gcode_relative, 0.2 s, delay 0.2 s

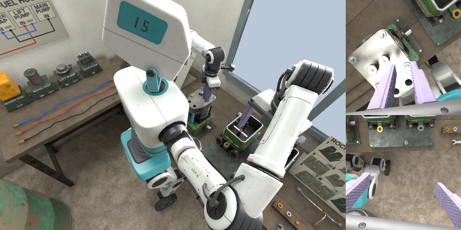R 246 -365 536, 0 0 -100, 0 -100 0, 128. L 346 -5 331, 1 0 -100, -33 -94 0, 28. Base. Camera -118 -462 1036, 29 51 -81, 87 -49 1

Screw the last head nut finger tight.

T2 G91 G1 X-0.9 Y0.2 Z-12.5
